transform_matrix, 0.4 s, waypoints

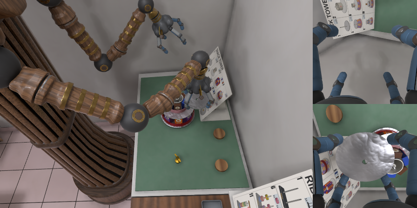R 739 32 264, 1 0 -100, -72 70 -1, 130, tips 0 -75 180, 75 0 179, 0 75 179, -75 0 179. L 630 377 414, 48 12 -87, -59 -68 -43, 153, tips 0 87 179, 86 0 179, 0 -86 179, -86 0 179. Base. Camera 602 -698 1195, -8 60 -79, 100 0 -9
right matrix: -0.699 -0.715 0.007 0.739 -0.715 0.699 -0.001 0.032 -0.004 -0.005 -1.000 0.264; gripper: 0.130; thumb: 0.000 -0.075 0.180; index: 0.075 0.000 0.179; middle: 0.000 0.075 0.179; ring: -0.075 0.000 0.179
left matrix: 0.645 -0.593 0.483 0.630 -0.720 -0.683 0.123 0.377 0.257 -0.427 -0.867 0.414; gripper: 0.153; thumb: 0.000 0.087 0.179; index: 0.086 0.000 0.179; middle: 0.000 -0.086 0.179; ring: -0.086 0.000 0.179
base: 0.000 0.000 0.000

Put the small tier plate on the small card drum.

right matrix: -0.698 -0.716 -0.002 0.665 -0.716 0.698 0.002 0.082 0.000 0.002 -1.000 0.238; gripper: 0.115; thumb: 0.000 -0.061 0.179; index: 0.058 -0.001 0.178; middle: 0.000 0.059 0.178; ring: -0.058 -0.001 0.178
left gripper: 0.154; index: 0.087 0.000 0.179; ring: -0.087 0.000 0.179
